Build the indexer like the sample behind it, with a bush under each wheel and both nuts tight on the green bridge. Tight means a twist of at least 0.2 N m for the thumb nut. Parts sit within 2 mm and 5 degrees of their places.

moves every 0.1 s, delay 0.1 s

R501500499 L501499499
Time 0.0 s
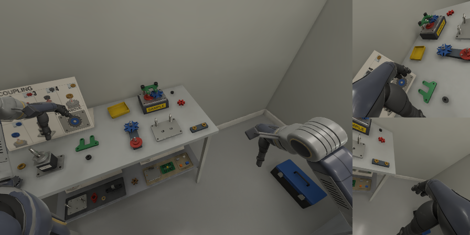C546 R570612321500600500516500599096t515488623i521606624m504606625r487607622l472604602e613604250 L385612347500600500484500401096t515512623i521394624m504394625r487393622l472396602e396608265

R500502499 L501502499
R500508499e500508501 L500508499e500508500
R501513498e500514501 L500512498e499514501
R501511498e501513501 L501510499e499512501
R500504499 L501504499
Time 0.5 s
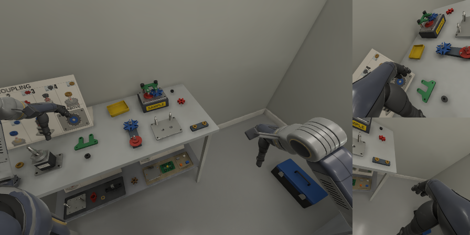C546 R570612321500600500516500599096t515488623i521606624m504606625r487607622l472604602e613603250 L385612347500600500484500401096t515512623i521394624m504394625r487393622l472396602e396608265

hold
L500499498
hold
hold
hold
B505498505
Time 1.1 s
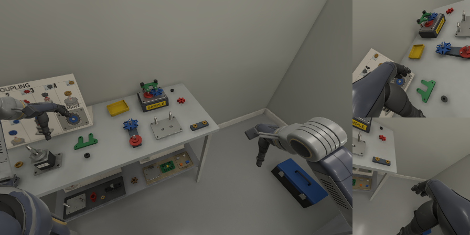C546 R570612321500600500516500599096t515488623i521606624m504606625r487607622l472604602e613604250 L385612347500600500484500401096t515512623i521394624m504394625r487393622l472396602e396608265

B513494514
B523490523
B531486531
B538483538
B545481545
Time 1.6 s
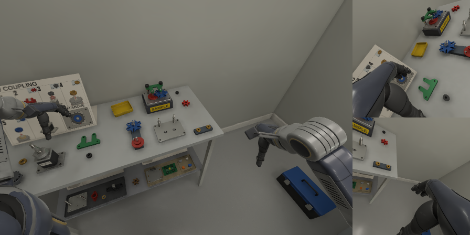C546 R570612322500600500516500599096t515488623i521606624m504606625r487607622l472604602e614604251 L385612348500600500484500401096t515512623i521394624m504394625r487393622l472396602e397608266

B551480550
B554478554
B557477557
B559477559
B559477559
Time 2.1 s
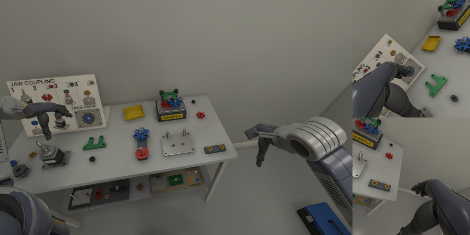C546 R570612322500600500516500599096t515488623i521606624m504606625r487607622l472604602e613604250 L385612347500600500484500401096t515512623i521394624m504394625r487393622l472396602e396608265

B557477557
B554478554
B549480550
B544482544
B537484537
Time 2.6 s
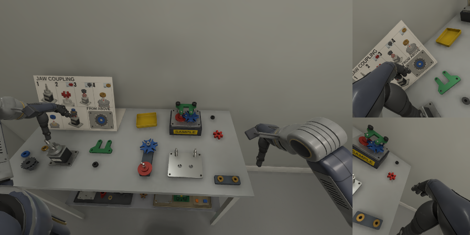C546 R569612321500600500516500599096t515488623i521606624m504606625r487607622l472604602e612604249 L384612347500600500484500401096t515512623i521394624m504394625r487393622l472396602e395608264

B530487530
B521491522
B512495513
hold
hold
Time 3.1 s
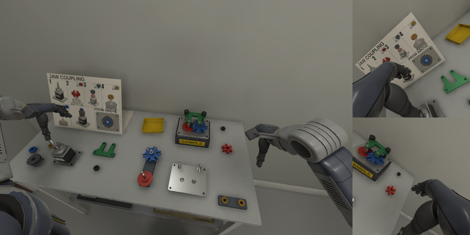C546 R569612321500600499516501599096t515488623i521606624m504606625r487607622l472604602e612604248 L384612346500600500484500401096t515512623i521394624m504394625r487393622l472396602e395608263

hold
R501500500
hold
hold
hold
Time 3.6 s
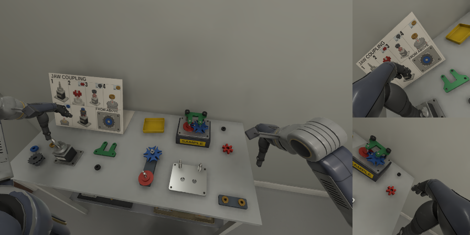C546 R570612322500600500516500599096t515488623i521606624m504606625r487607622l472604602e613604250 L385612347500600500484500401096t515512623i521394624m504394625r487393622l472396602e396608265

hold
L500499498
Rm500497500
Ri498500500m500480498r500487501l500497502
Ri496500500m501453483r500460494l502476507
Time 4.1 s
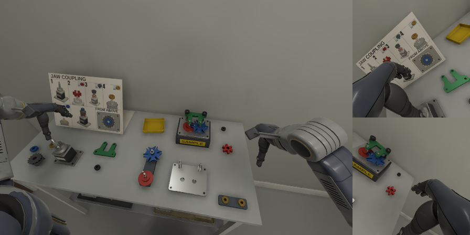C546 R570612321500600500516500599096t515488623i521606624m504606625r487607622l472604602e613604250 L385612347500600500484500401096t515512623i521394624m504394625r487393622l472396602e396608265

Ri495500500m502445459r502440468l506444494
Rm502462455r503450451l507440465
Ri498500500m501486468r503477455l504464454
Rl501492468
Rl500501486
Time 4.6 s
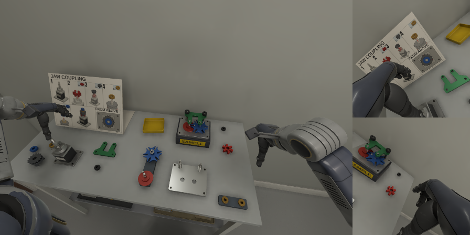C546 R570612321500600500516500599071t515488623i516604624m506544578r490540576l479538574e613604250 L385612347500600500484500401096t515512623i521394624m504394625r487393622l472396602e396608265

Rt500501500i500498500r500500497
R498505496t500510501i500490501l501500497 L508500495
R494512491t500514501i500487501 L517502489500501500500
R490523484t500514499i500485494 L531505481500504500500
R486534478t500512493i500486487 L545508474500506500500
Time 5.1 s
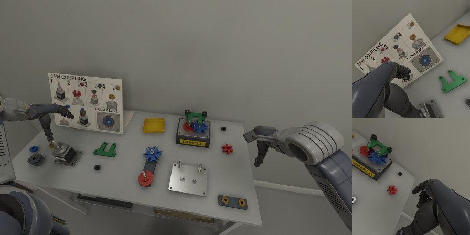C546 R568615320500600500516500599058t515497624i515596625m506544574r490540567l479539560e612606248 L388613345500600500484500401096t515512623i521394624m504394625r487393622l472396602e398610263

R483541473t500513485i500487484e483525462 L552509470500507500500
R481544472t501510485i501491489e484519458 L555510469500508500500
R480545472t500504491i500497495e488511457 L556512468500509500500
R479546473t500501497i500502500e495501462 L555515469499509499500
R480547474t500507497i501495498m501500498r500501498l500500499e504492471 L554518469499508499500
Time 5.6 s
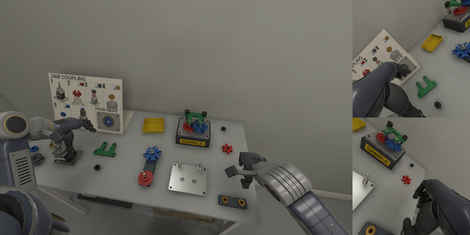C546 R559636307500600500516500599030t516515609i516576608m506544574r490540566l479539560e604617228 L415619330499600501470501404096t515512623i521394624m504394625r487393622l472396602e412624255

R481547474t500501500i500498500m501500500r500500499e516483489 L555522469499509500500
R485540478t500508499i501491497m500500498r500500498l500500499e521481504 L552522471500508500500
R492528487t500499500i500502501m500500501r500500501l500500501e515487508 L547518475500507500500
R496518493l500500501 L542515477500507500500
R498510496 L533513480500505499500e575496488
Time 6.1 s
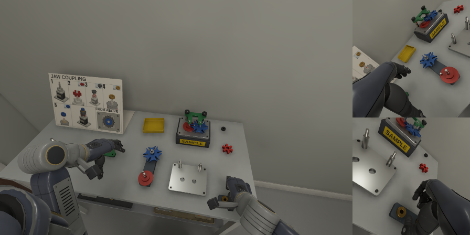C546 R550658296500600500516500599021t516521607i517571606m506544573r490540565l479539559e610610223 L443629315500600501457500410096t515512623i521394624m504394625r487393622l472396602e445635245

L525511484499503499500e558490487
L514507490499502500500
L504502496
hold
hold
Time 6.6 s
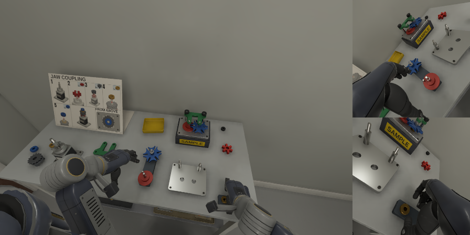C546 R550661295500600500516500599027t516518607i517576608m506544574r490540566l479539560e610610223 L454634309500600500452500412096t515512623i521394624m504394625r487393622l472396602e471632240

hold
hold
R499499499 L500499498
hold
R499499499
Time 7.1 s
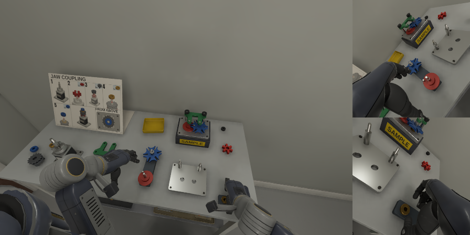C546 R550661295500600500516500599027t516518607i517576608m506544574r490540566l479539560e610610223 L454634309500600500452500412096t515512623i521394624m504394625r487393622l472396602e471632240

L499500499
hold
R499500499t500504500i500496500
R499505499t501506500i501495500
R499511498500499500500i501495500
R499513499i500495500
R500512499i500495500
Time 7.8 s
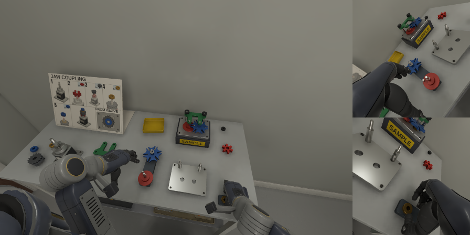C546 R550664295500600499515501599019t517523607i517570608m506544574r490540566l479539560e610610223 L454634309500600500452500412096t515512623i521394624m504394625r487393622l472396602e471632240

R499509499i500495500
R499505499t500503500i501495500
Rt500504500i500495500
R500500499t500504500i500499500
R500500499t500500499i500499499
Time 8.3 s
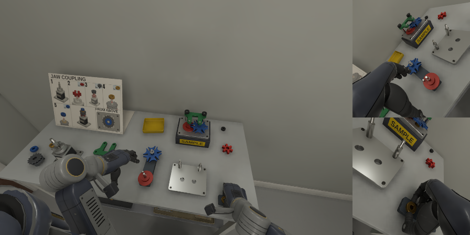C546 R550668295500600500515500599012t517527607i517564608m506544574r490540566l479539560e609610222 L454634309500600500452500412096t515512623i521394624m504394625r487393622l472396602e471632240

Rt500502498i501496498m500500499r500500499l500500499
Rt500505498i501493497m500500497r500500497l501500497
Rt500506498i501492497
Rm500500497r500500497l501501497
Rt501506498i502492497m500500497r500500497l501500497
Rm500500497
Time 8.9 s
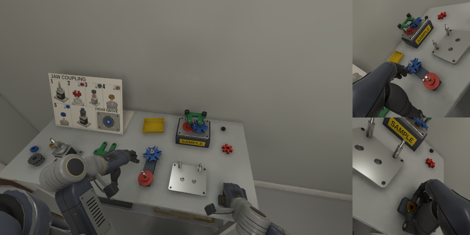C546 R550668295500600500515500599011t517528607i518564608m507544571r490540563l479540556e610610222 L454634309500600500452500412096t515512623i521394624m504394625r487393622l472396602e471632240

Rt500504498i501493497m500500497r500500497l500500498
Rt500503499i500494498m500500497l500500498
Rt500502499i500495498m500500497r499500497
Ri501494498m500500497r499501498l500501499
R499495499t500503498i501494497m500501498l500501499
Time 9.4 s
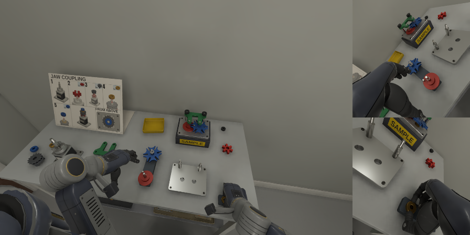C546 R550668295500600500515500599011t518528607i518564608m507544566r490540558l479539553e610610223 L454634309500600500452500412096t515512623i521394624m504394625r487393622l472396602e471632240

R499489499m500501498l500501499
R499485499r500501499l500501499
R499484499500501500500t499502498i501495498r500502499
R491481501501503500500m500499501r500501500
R480479504501504500500m500499502l500500501
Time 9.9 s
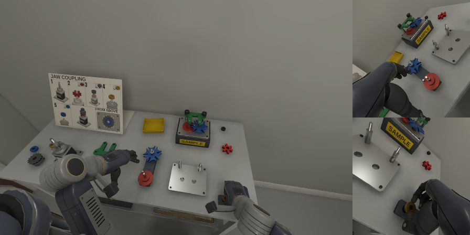C546 R549661295500600500516500599012t518528607i518564608m507545563r490542557l478541552e610610223 L454634309500600500452500412096t515512623i521394624m504394625r487393622l472396602e471632240

R462485510500506500500r500500501
R448493515500508500500
R446499518500508499500
R452501520500508499500
R458502521501507500500
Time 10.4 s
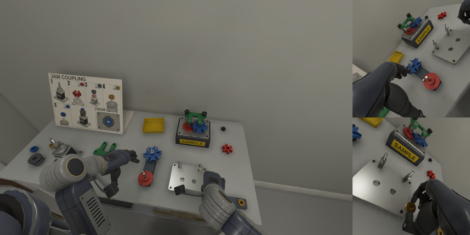C546 R527656303500600500528500596011t517528607i518564608m507544565r490542558l478541553e583629232 L455634308500600500452500412096t515512623i521394624m504394625r487393622l472396602e471632239

R466505519501506500500t500503498i501494497e413508477
R472507518500505500500i501493497m500501499r500501499l501500499e417497476
R474508517500505500500t500504498m500501498
R481509517502504500500t500505497i502492496r500501498
R488513513502503500500t500506497l500501499
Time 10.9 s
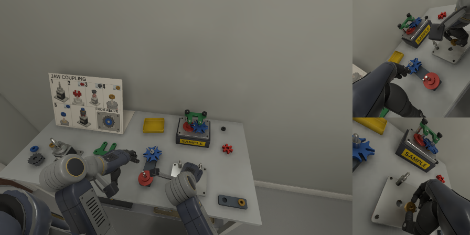C546 R510660313500600498539502592011t517528607i518564608m507545564r490543557l479541552e537632223 L455634309500600500452500412096t515512623i521394624m504394625r487393622l472396602e472632240

R496510507m500500499
Rt501506497i501492497
Rt501504499i500497500
R500499499t500497502i499503503m500499502r500499502l500499502
Rm500499512r500497510l501497509
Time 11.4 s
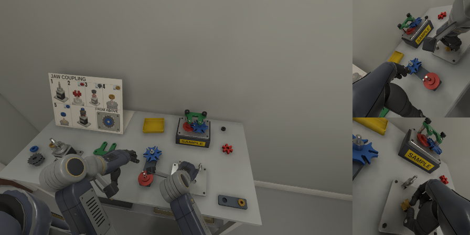C546 R508663315500600500541500591000t518535604i519555605m507545563r490543556l478542551e532631223 L455634309500600500452500412096t515512623i521394624m504394625r487393622l472396602e471632240

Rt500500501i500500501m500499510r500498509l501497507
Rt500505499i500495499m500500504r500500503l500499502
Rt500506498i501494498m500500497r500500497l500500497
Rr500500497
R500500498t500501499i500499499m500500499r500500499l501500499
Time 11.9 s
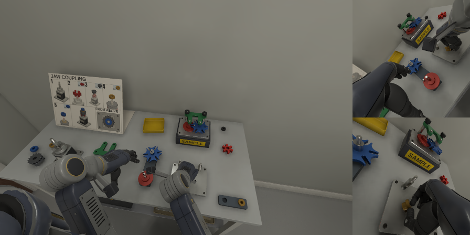C546 R508663316500600500541500591000t518535605i519554606m507544570r490541562l479539556e532631223 L455634309500600500452500412096t515512623i521394624m504394625r487393622l472396602e471632240

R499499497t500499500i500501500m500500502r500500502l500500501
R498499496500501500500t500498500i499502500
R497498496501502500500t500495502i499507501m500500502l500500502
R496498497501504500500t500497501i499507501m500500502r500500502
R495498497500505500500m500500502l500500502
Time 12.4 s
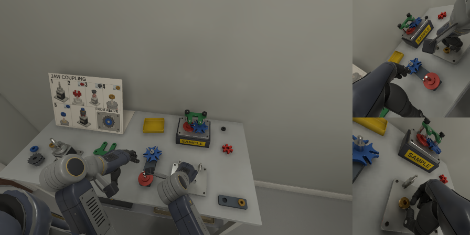C546 R507663314500600501543499590004t518532606i518558607m507543572r490540564l479539557e532631223 L455634309500600500452500412096t515512623i521394624m504394625r487393622l472396602e471632240

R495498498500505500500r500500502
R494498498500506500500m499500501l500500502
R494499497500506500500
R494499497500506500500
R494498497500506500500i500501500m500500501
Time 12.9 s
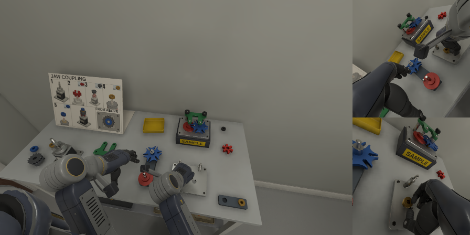C546 R503662314500600500552500585006t518532606i518562607m506543574r490540566l478539560e526629222 L455634309500600500452500412096t515512623i521394624m504394625r487393622l472396602e472632240

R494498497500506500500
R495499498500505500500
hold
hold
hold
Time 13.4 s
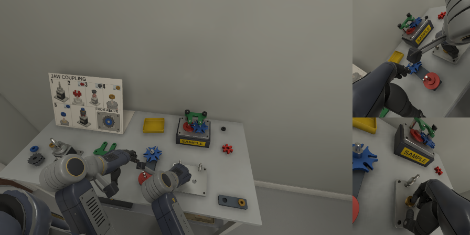C546 R501662313500600500559500581006t518532606i518563607m506543574r490540566l478539560e521626222 L455634309500600500452500412096t515512623i521394624m504394625r487393622l472396602e472632240

hold
hold
R501500498
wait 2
R502499501500502500500t500497500i500502500
R503498503500503500500t499490501i498510500
R504498505500504500500t498487501i498512500
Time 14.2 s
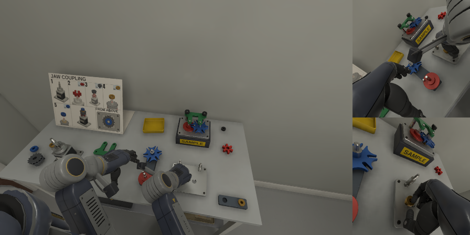C546 R501662313500600500560500580007t518531606i518563607m506543575r490540566l478539560e521626223 L455634309500600500452500412096t515512623i521394624m504394625r487393622l472396602e472632240

R505498506500505500500
R505498505500505500500
R504498504501504500500
R503499503501503500500
R502499502
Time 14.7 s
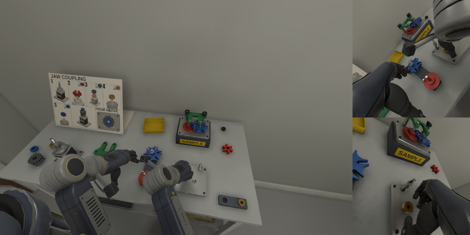C546 R504661316500600500566500575026t516518607i516575607m506543574r490540566l478539560e517625225 L455634309500600500452500412096t515512623i521394624m504394625r487393622l472396602e472632240

hold
hold
hold
R500503498t501505499i500495500
R500506498
R500508499t501504500
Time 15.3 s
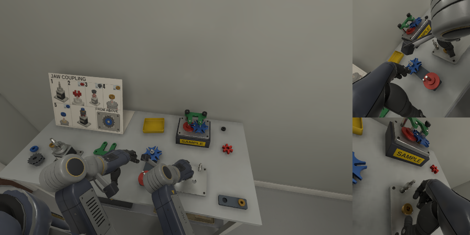C546 R504661317500600500567500574024t516519607i516574607m506543574r490540566l478539560e517624225 L455634309500600500452500412096t515512623i521394624m504394625r487393622l472396602e472632240

R500508499i500495500
R501506499
R501503499t500503500i500495500
Rt500503500i500495500
Rt500504500i500495500
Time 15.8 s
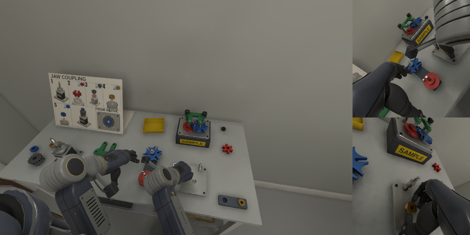C546 R504665317500600500567500574016t517524607i517567608m506543574r490540566l478539560e518625225 L455634309500600500452500412096t515512623i521394624m504394625r487393622l472396602e472632240

Rt500503500i500498500
Rt500500499i500498499m500500499
Rt501503498i501496498m500500497r500500498l501500498
Rt501506497i501493496r500500497
Ri501494497m500500497l501500497
Rt500506498i501492497m500500497r500500497
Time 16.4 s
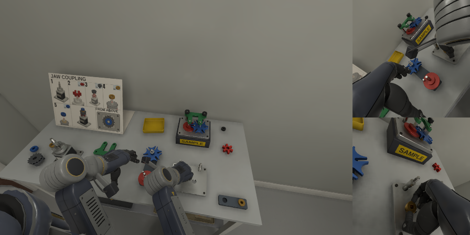C546 R504665317500600500567500574011t518527606i518564607m506543572r490540564l479539558e518625225 L455634309500600500452500412096t515512623i521394624m504394625r487393622l472396602e472632240

Rm500500497r500500497l501500497
Rm500500497
Rm500500497r500500497l500500498
Rm500500497l500500498
R501499499m500500497r499500497l500500498
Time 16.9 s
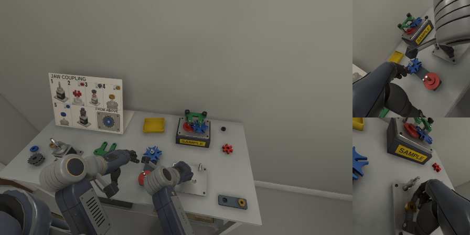C546 R504665317500600500567500574011t518528607i518564608m506543567r491540560l479539554e518625225 L455634309500600500452500412096t515512623i521394624m504394625r487393622l472396602e472632240

R502496498500498500500e505503500
R505492497500494500500m500501498r500501498l500501499
R510495496500490500500
R513499495500489500500
R510500496500492500500m500501499r499501499l500501499
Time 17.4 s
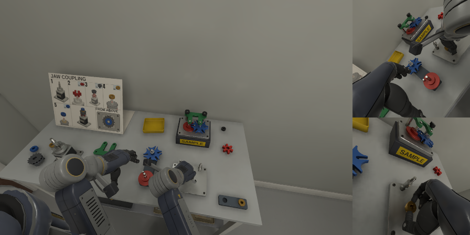C546 R507663316500600500559500581011t518528607i518564608m506544564r491541557l479540552e522627224 L455634309500600500452500412096t515512623i521394624m504394625r487393622l472396602e472632240

hold
hold
Rr500502499l500501499
hold
R500501499500500501500
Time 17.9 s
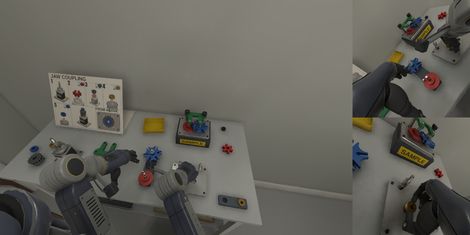C546 R508663316500600500555500584012t518528607i518564608m506545563r490543556l478542551e526629223 L455634309500600500452500412096t515512623i521394624m504394625r487393622l472396602e472632240

R500502499500500502500
R501504499
R500505499
R500505498
R500504498
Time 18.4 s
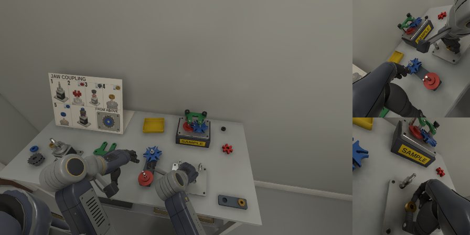C546 R508665316499600500555501584011t517528607i518564608m506545563r490543556l478542550e527629223 L455634309500600500452500412096t515512623i521394624m504394625r487393622l472396602e471632240

R500505499
R500505499
hold
hold
hold
Rt500503499i501495498
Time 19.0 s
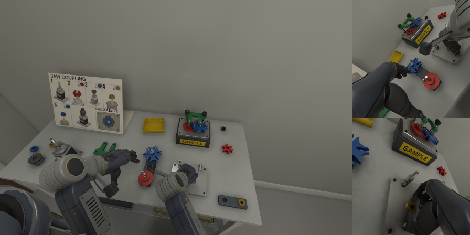C546 R508668316499600500555501584011t518528606i518564608m506545563r490543556l478542550e528630223 L455634309500600500452500412096t515512623i521394624m504394625r487393622l472396602e471632240

Rt500500499i500499500
Rt500498500i500501500
R500500499t500497501i500503500
Rt499496501i499504500
Rt499494500i499507500m500499503r500499502l500499501
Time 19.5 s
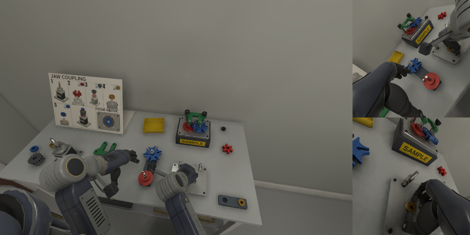C546 R508668316499600500555501584014t518526607i517566608m506545563r490543556l478542550e528630223 L455634309500600500452500412096t515512623i521394624m504394625r487393622l472396602e471632240

Rt499497499i499507500m500499506r500496503l501498505
Ri499506499r500499505l500499504
Rm500500506r500499504l501498504
Ri500502500m500500505r500501505l501499504
R501497499i500499501m500499505l501499504
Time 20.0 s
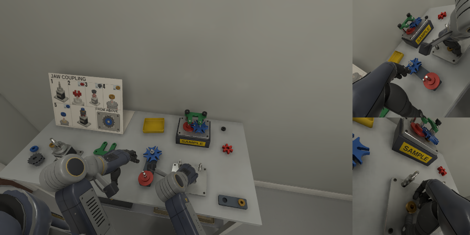C546 R508668316499600500555501584022t516522606i516574607m506544569r490541560l478540555e528629223 L455634309500600500452500412096t515512623i521394624m504394625r487393622l472396602e471632240

R501494499i500498501r500501503
R500488499r500500502l500500502
R500481499e496498502
R500479498r500499501
R500481499r500499501
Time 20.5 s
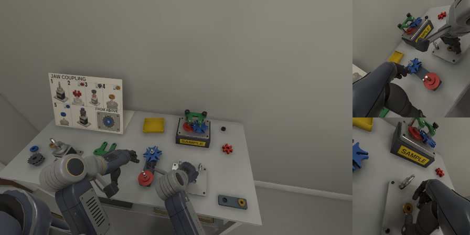C546 R508663316499600500555501584021t516522606i516573608m506543574r490541565l479539560e527629223 L455634309500600500452500412096t515512623i521394624m504394625r487393622l472396602e472632240

R500487499
R500493499
R501498499
hold
hold
